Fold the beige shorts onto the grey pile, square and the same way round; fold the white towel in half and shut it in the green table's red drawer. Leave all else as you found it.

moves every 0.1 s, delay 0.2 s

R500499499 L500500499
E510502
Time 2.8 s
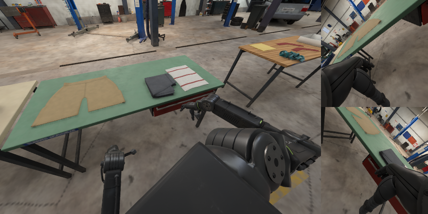C547 R542634355500600500436500577081t513490603i518589604m503590605r489590602l476588586e603584280 L442651298500600500564500423081t513510603i518411604m503410605r489410602l476412586e459627206 E460548

E535508
E569516
E598523
E613526
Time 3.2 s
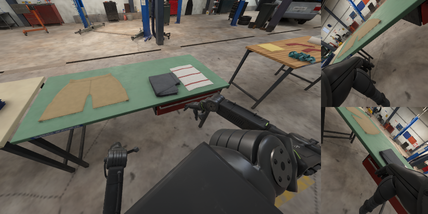C549 R556634350500600500446500584081t513490603i518589604m503590605r489590602l476588586e609583268 L451651304500600500554500416081t513510603i518411604m503410605r489410602l476412586e457626212 E467549

L499499499 E608525
E584519
hold
hold
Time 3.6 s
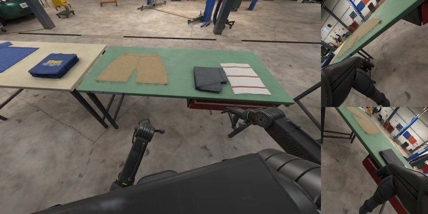C555 R603631315500600500487500599081t513490603i518589604m503590605r489590602l476588586e615581218 L488648319500600500513500401081t513510603i518411604m503410605r489410602l476412586e454624233 E493555

hold
hold
hold
hold
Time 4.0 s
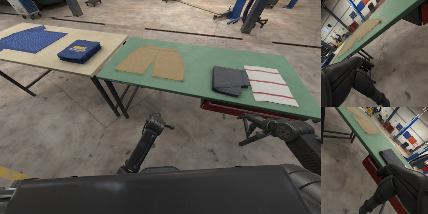C556 R610631306500600500495500600081t513490603i518589604m503590605r489590602l476588586e614580209 L495648320500600500505500400081t513510603i518411604m503410605r489410602l476412586e454624237 E497556

hold
B501501501
B505504503
B513509506
B521514510
B528519513
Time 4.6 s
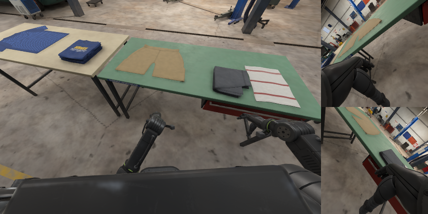C556 R609631307500600500495500600081t513490603i518589604m503590605r489590602l476588586e613581209 L495648321500600500505500400081t513510603i518411604m503410605r489410602l476412586e454624237 E497556

R497500503 B534525517
B541529520
B546533523
B550536525
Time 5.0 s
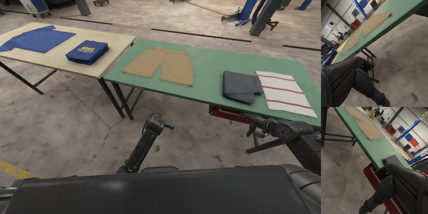C556 R609631307500600500495500600081t513490603i518589604m503590605r489590602l476588586e613581210 L495648320500600500505500400081t513510603i518411604m503410605r489410602l476412586e454624237 E497556

B553539526
B556540528
B558542529
B558542529
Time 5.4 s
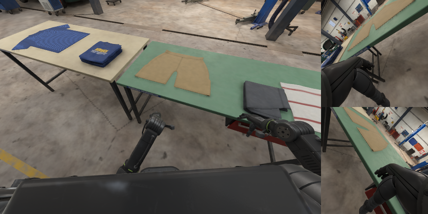C556 R609631306500600500495500600081t513490603i518589604m503590605r489590602l476588586e616581205 L495648320500600500505500400081t513510603i518411604m503410605r489410602l476412586e456624234 E497556

B557542528
B556540527
B553538526
B549536525
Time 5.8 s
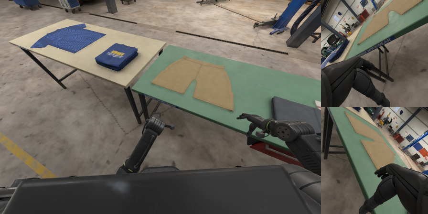C556 R610631306500600500495500600081t513490603i518589604m503590605r489590602l476588586e614580209 L495648320500600500505500400081t513510603i518411604m503410605r489410602l476412586e455624236 E497556

B545533523
B540529520
B534524516
B527519513
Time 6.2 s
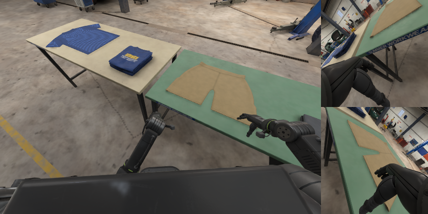C556 R610631306500600500495500600081t513490603i518589604m503590605r489590602l476588586e614580208 L496648320500600500505500400081t513510603i518411604m503410605r489410602l476412586e455624236 E497556

B520513510
B512508506
hold
hold
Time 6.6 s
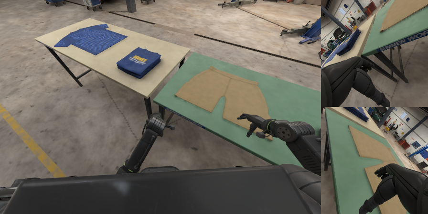C556 R610631306500600500495500600081t513490603i518589604m503590605r489590602l476588586e614580208 L496648319500600500505500400081t513510603i518411604m503410605r489410602l476412586e455624235 E497556

B500500500
E490498
E465493
E432485
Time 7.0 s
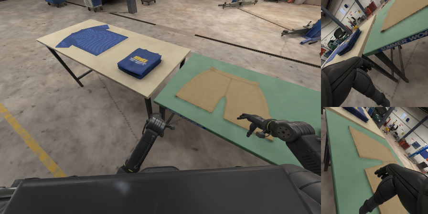C556 R609631307500600500495500600081t513490603i518589604m503590605r489590602l476588586e614581210 L495648320500600500505500400081t513510603i518411604m503410605r489410602l476412586e454624237 E497556

E403479
E391476
E399478
E427485
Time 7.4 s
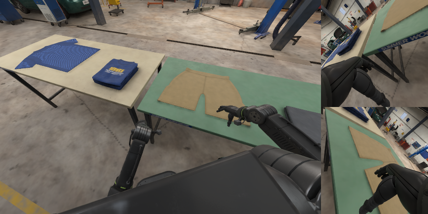C552 R577633338500600500462500592081t513490603i518589604m503590605r489590602l476588586e614582248 L465650312500600500538500408081t513510603i518411604m503410605r489410602l476412586e455625220 E477552

hold
hold
hold
hold
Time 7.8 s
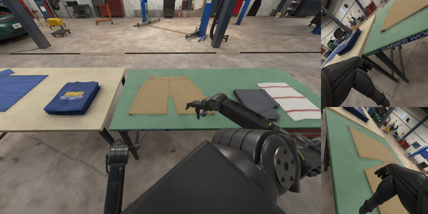C549 R548634353500600500440500580081t513490603i518589604m503590605r489590602l476588586e606583275 L446651301500600500560500420081t513510603i518411604m503410605r489410602l476412586e458626209 E463549

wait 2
R499499499 Lm500501500r500501500
R497499501501499500500t500506501i500494501m500494500r500494500l500496502 L500498499500502500500t500494501i500506501m500506500r500506500l500504502
R493498504501498499500t500511501i500489501m500488500r500488500l500491504 L500496500500505500500t500489501i500511501m500512500r500512500l500509504e490501500
R488497508502497499500t500511501i500487501m500488500r500488500 L500494500501509501500t500488501i500513501m500512500r500512500l500508504
R483495511502495498500t500504500i500495500m500498500r500494500 L499492501501513501500t500495501i500501500m500501500r500506500
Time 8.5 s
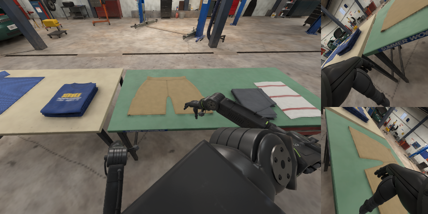C549 R547634354500600500439500580080t513493604i518585605m503586605r490586602l476585587e606583276 L445650301500600500560500420080t513507604i518415605m503414605r490414602l477415587e458626209 E463549

R479494515503494498500t500511501i500495501m500498500r500495500l501496502 L499490501501517502500t500483500i500508500m500503500r500505500l500505502e474500498
R475493517504493498500t500502500i500499500m500498500r500498500 L500488501501520502500t500496500i500503500m500504500e470499499
R473493519504492498500t500503500i500497500m500495500r500497500 L500488501501521502500t500489500i500506500m500505500
R472493519505492498500t500501500i500501500m500499500 L499487501501522502500t500505499i500499500m500501500
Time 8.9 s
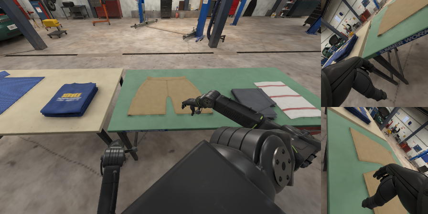C549 R541632359502600503435499576059t513505605i518575606m503578605r490576602l477578591e604582284 L445648301498600501545502411053t513491605i518426606m503423605r490425602l477424591e451627208 E463549

R472493520505492498500t501519499i500493500m500495500 L500487502501522501500i500500499m500501500e466496502
R472493519505492498500t500500499i500500499m500498500 L500487502501522501500i500499500m500501500e459493504
R472492520505492498500t500507500i500496500m500496500 L499487502501522501500t500502500e453490505
R472492519504492498500t499490500i500503500m500501500 L499487501501522502500e452487506
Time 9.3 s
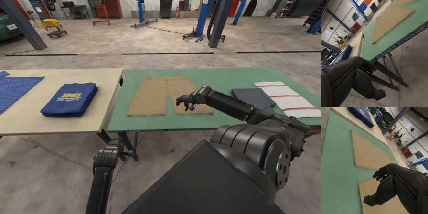C549 R532631365504600508428498570045t513514605i518571606m503574605r490574602l477576591e601579295 L445644302496600502523503403056t513495604i518427605m503425605r490426602l476424591e441626208 E463549

R472492520504492498500i500502500m500501500 L499487501501522502500e458486506
R472492519504492498500m500501500 L500486501501522502500
R473493520505492498500 L500486501501522501500
R474493520505492498500 L500486501501522501500e468485508
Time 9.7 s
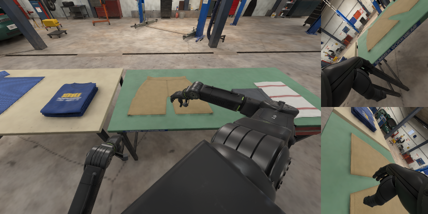C549 R524629372506599512422497563056t512506605i518574606m503574605r490574602l477576591e597573306 L445640303494600504500504400057t513495605i518426606m503426605r490426602l476424591e428622210 E463549

R473493520505492498500 L499486501501522501500e463481509
R472492520505492498500 L499487501501522501500e459477511
R471492519505491498500 L499487501501522501500e460474511
R470492519505491498500 L499487501500522502500e466476511
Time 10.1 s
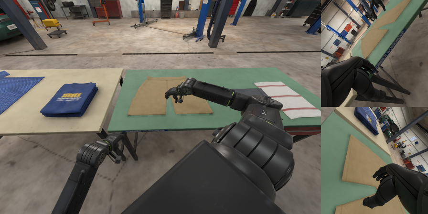C549 R516627379507598517417496556057t512505605i518574605m503574605r490574602l477576591e590577312 L445636304494600507476505403057t513495605i518426606m503426605r490426602l476424591e417617212 E463549

R470492519505491498500 L499486501500522502500
R471493519505492498500 L499486501501522502500
R471493519505492498500 L499486502501522501500e478479512
R471492519505492498500 L499487502501522501500e476476513
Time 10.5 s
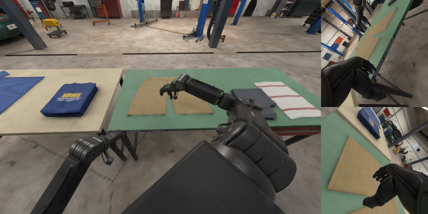C549 R507625385508597522412496548057t512505605i518574605m503574605r490574602l477576591e581584317 L445632304493599509454504412057t513495605i518426606m503426605r490426602l476424591e408610215 E463549

R471492519505492498500 L499486502501522501500e478476513
R471492519505492497500 L499487501501522502500
R472493519504492497500 L499486501501522502500
R472492519505491498500 L500486501501522502500
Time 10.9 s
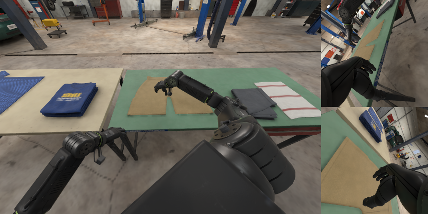C549 R499623391508596527409496541057t512505605i518574605m503574605r490574602l477576591e574587321 L445628305493599511436504423057t513495605i518426606m503426605r490426602l476424591e403605218 E463549

R472492519505491498500 L500486501501522501500e488480515
R472492519505492498500 L500486501501522501500e487477516
R472492519505492498500 L499487501501522501500e488476517
R472493519505492498500 L499486502501522502500e489476517
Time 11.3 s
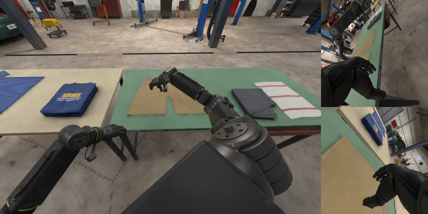C549 R491621398508594532405497532057t512505605i518574605m503574605r490574602l477576591e563588325 L446624306494599513420503441057t513495605i518426606m503426605r490426602l476424591e399599222 E463549

R472493519505492498500 L499486502501522502500e490475518
R472493519505492497500 L500486501501522502500e490473518
R474493518504493497500 L499487501500520502500e490472517
R477493515504493498500 L499489501500518501500e492473516
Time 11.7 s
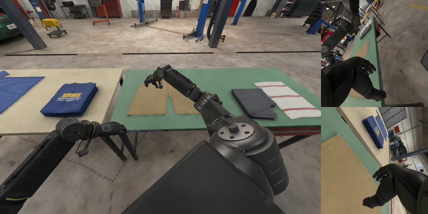C549 R482620404507593537403498524057t512505605i518574605m503574605r490574602l477576591e552587329 L445620307496599516408502461057t513495605i518426606m503426605r490426602l476424591e395592227 E463549

R481494512503494499500 L499491500500515501500e494478513
R486495508503496499500 L500493500501511501500e496483510
R491497504 L500495499500507501500e498489507
hold
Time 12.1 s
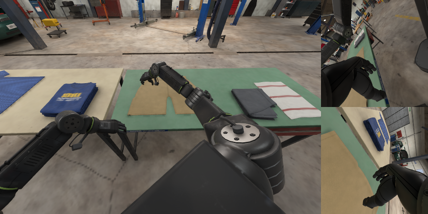C549 R475618410506591541401500516057t512505605i518574605m503574605r490574602l477576591e541583332 L445617307497599517402500481057t513495605i518426606m503426605r490426602l476424591e392582232 E463549

R499498500
R500498499
hold
hold
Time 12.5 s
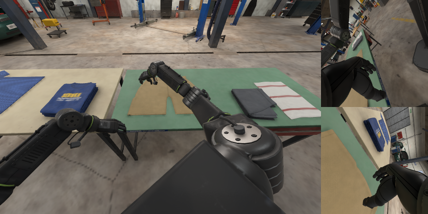C549 R474618411507591542401500516057t512505605i518574605m503574605r490574602l477576591e539583332 L445617308497599517401500484057t513495605i518426606m503426605r490426602l476424591e392581233 E463549

hold
hold
R500498498 L500499498
R501498497
hold
L500499498
R500498498
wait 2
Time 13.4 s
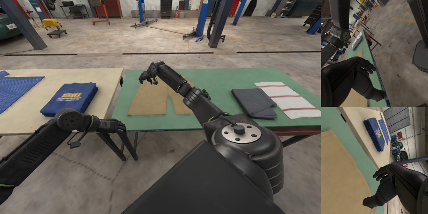C549 R474617410507591542401500516057t512505605i518574605m503574605r490574602l477576591e540583332 L445616307497599517401500484057t513495605i518426606m503426605r490426602l476424591e392581233 E463549

B502498500
B510493500
B520485501
B531476501
B539470502
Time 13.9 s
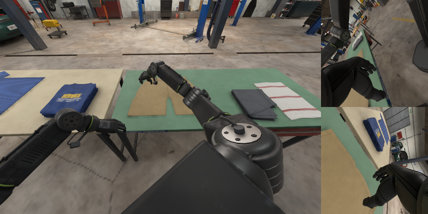C548 R474616412507590542401500516057t512505605i518574605m503574605r490574602l477576591e539583335 L445616308497598517401500484057t513495605i518426606m503426605r490426602l476424591e392581235 E463549

L502501503500500500500 B546465502
B549462502
B550461502
B549463502
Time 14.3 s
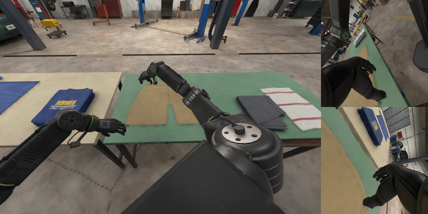C549 R474618411507591542401500516057t512505605i518574605m503574605r490574602l477576591e539583332 L445617308497599517401500484057t513495605i518426606m503426605r490426602l476424591e392581233 E463549

B545466501
B539470501
B531476501
B521484501
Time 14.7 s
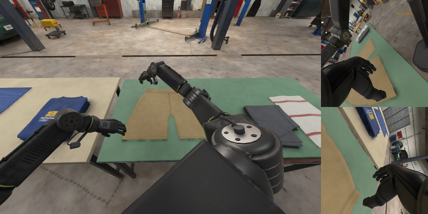C549 R474618410507591541401500516057t512505605i518574605m503574605r490574602l477576591e540583329 L445617307497599517401500484057t513495605i518426606m503426605r490426602l476424591e392581229 E463549

B510493501
hold
hold
hold
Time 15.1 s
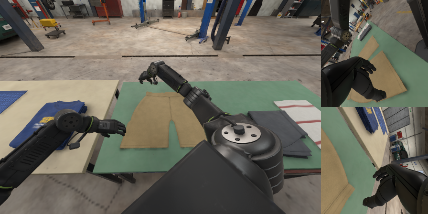C549 R474617410507591542401500516057t512505605i518574605m503574605r490574602l477576591e540583331 L445616306497599517401500484057t513495605i518426606m503426605r490426602l476424591e391581231 E463549

hold
R500502502
hold
hold
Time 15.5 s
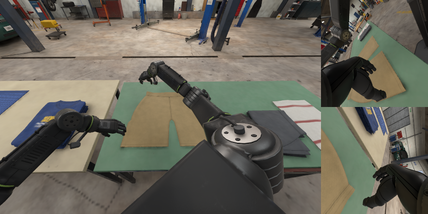C549 R474618410507591541401500516057t512505605i518574605m503574605r490574602l477576591e539583332 L445617307497599517401500484057t513495605i518426606m503426605r490426602l476424591e392581232 E463549

hold
hold
hold
hold
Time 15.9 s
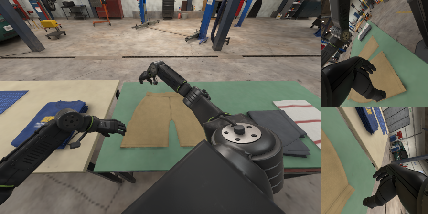C549 R474617411507591542401500516057t512505605i518574605m503574605r490574602l477576591e540583333 L445616307497599517401500484057t513495605i518426606m503426605r490426602l476424591e392581233 E463549

R500502498e497503500 L500503499e501504501
R500509498e497510500 L500510498e501511501
R500519498e497519500 L500519498e501519501
R500528499e497526500 L500528499e501527500
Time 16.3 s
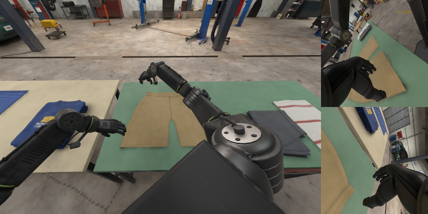C549 R474618410507591542401500516057t512505605i518574605m503574605r490574602l477576591e539583332 L445617307497599517401500484057t513495605i518426606m503426605r490426602l476424591e392581232 E463549

R500533499e497530500 L500533499e501531500
R500534499e497531500 L500534499e501532500
R500531498e498530500 L500532498e501532500
R501528498e498529500 L500529498e501530501
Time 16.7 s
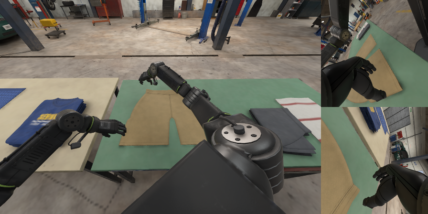C549 R474619411507591542401500516057t512505605i518574605m503574605r490574602l477576591e539583332 L445618307497599517401500484057t513495605i518426606m503426605r490426602l476424591e392582232 E463549

R501524498e498527501 L500525498e500528501
R501517498e498523501 L500518499e500522502
Re498514501
R500503499
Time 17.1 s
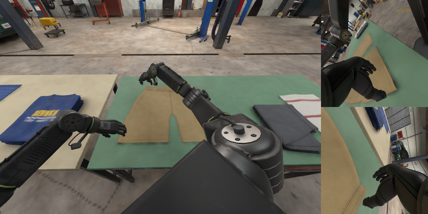C549 R474618410507591542401500516057t512505605i518574605m503574605r490574602l477576591e540583332 L445618307497599517401500484057t513495605i518426606m503426605r490426602l476424591e392582232 E463549

hold
hold
hold
R499502499 L500503500
R499505501 L500506501
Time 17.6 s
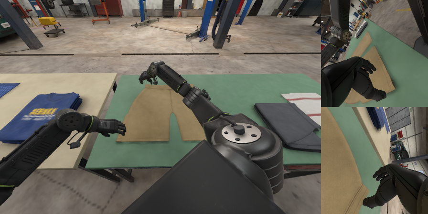C549 R474618411507591542401500516057t512505605i518574605m503574605r490574602l477576591e539583332 L445617307497599517401500484057t513495605i518426606m503426605r490426602l476424591e392581232 E463549

R499510503 L499511502
R499514505 L498516503
R499518507 L498520505
R499521508 L498523506
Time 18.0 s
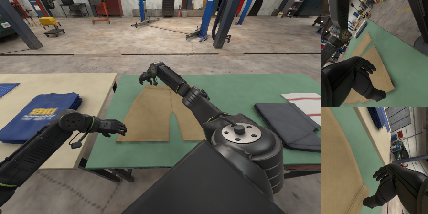C549 R473620412507591542401500516057t512505605i518574605m503574605r490574602l477576591e538583332 L445619308497599517401500484057t513495605i518426606m503426605r490426602l476424591e393582233 E463549

R499521508 L497523506
R499520507 L497522505
R499516506 L498518504
R499512504 L499513503
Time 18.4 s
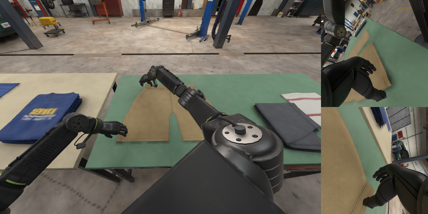C549 R473627415506591541401500516057t512505605i518574605m503574605r490574602l477576591e533583332 L444627310497599517401500484057t513495605i518426606m503426605r490426602l476424591e395585233 E463549

L499508501
hold
hold
L500500499
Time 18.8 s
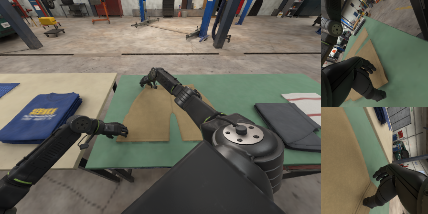C549 R473630416507591542401500515057t512505605i518574605m503574605r490574602l477576591e530583332 L444630311497599517401500484057t513495605i518426606m503426605r490426602l476424591e396587234 E463549

R500499498
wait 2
R500500499 L500500499
R501501499 L500501499
R501502500 L500502499
R501502500 L500502499
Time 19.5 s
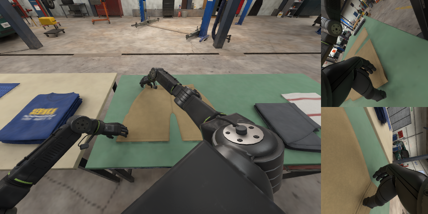C549 R473631416507591542401500516057t512505605i518574605m503574605r490574602l477576591e529583332 L444630312497599517401500484057t513495605i518426606m503426605r490426602l476424591e396587234 E463549

R501503500 L500502499
R500503500
R500503499
R500503499 L500500499
